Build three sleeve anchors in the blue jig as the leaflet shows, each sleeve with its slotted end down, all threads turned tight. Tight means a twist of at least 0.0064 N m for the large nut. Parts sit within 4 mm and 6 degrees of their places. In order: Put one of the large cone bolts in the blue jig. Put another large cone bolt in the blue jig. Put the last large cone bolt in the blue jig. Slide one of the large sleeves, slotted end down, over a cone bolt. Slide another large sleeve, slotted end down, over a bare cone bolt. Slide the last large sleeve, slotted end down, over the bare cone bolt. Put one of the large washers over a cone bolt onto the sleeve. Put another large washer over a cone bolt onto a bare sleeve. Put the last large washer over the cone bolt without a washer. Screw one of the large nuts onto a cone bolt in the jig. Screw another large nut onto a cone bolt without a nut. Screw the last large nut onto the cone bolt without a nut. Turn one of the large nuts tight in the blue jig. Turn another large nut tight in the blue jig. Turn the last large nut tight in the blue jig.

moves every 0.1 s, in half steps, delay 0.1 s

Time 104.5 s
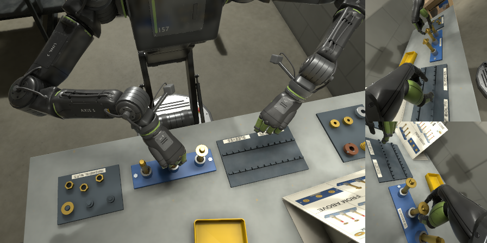C562 R495663308500600500575500433020t516522624i514570625m507544564r490542557l478541552e402630338 L566665335500600500573500568019t515477624i515429625m506457574r490460565l479461560e625603412

Rt500503500i501496500
Rt501500500i500499500
Rt500498500i500502500
Rt500496500i500504500
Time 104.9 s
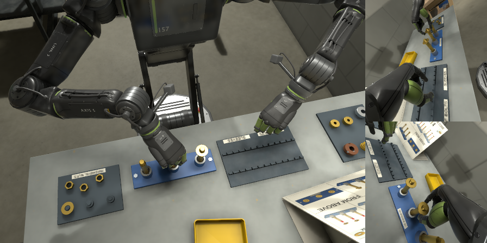C562 R495663308500600500575500433021t516521624i514571626m507544564r490542557l478541552e403630338 L566665335500600500573500568019t515477624i515429625m506457574r490460565l479461560e625603412

Rt499492500i500510500m500500502r500500502l500500502
Ri500508500m500499506l500499504
Rt500496500m500500506r500498506
Rt500499500m500500506l500500503
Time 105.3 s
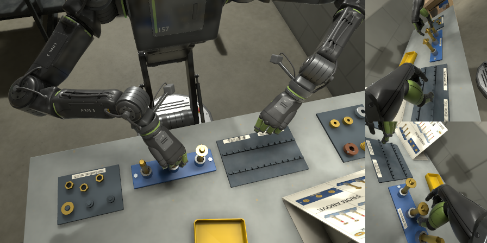C562 R495663308500600500575500433033t515514624i514580626m507543569r490542559l478540555e403630338 L566665335500600500573500568019t515477624i515429625m506457574r490460565l479461560e625603412

Ri501500500m500500504r500501503l500500502
Rr500500502
R498490503r500500502l501500501
R499476502l501500501
